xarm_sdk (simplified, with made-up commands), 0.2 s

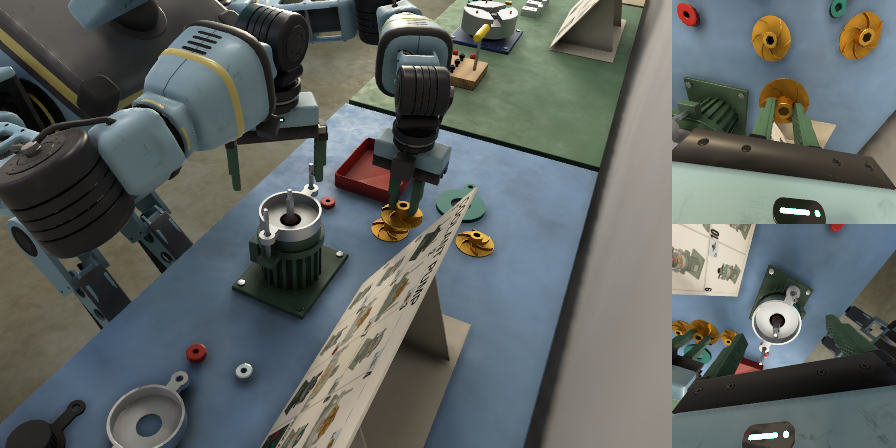R 413 -55 228, 0 0 -100, -75 -66 0, 110. L 559 100 129, -2 0 -100, 100 1 -2, 25. Base. Camera 793 -615 707, -34 68 -65, 88 47 3
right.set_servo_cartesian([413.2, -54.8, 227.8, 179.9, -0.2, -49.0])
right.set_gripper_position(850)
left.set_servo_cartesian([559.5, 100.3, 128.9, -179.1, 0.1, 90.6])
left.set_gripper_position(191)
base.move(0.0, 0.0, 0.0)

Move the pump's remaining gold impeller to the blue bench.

right.set_servo_cartesian([413.9, -29.6, 227.8, 180.2, 0.0, -49.0])
left.set_servo_cartesian([581.1, 119.7, 89.1, -179.3, 0.1, 90.7])
left.set_gripper_position(0)
base.move(0.0, -0.2, 0.0)
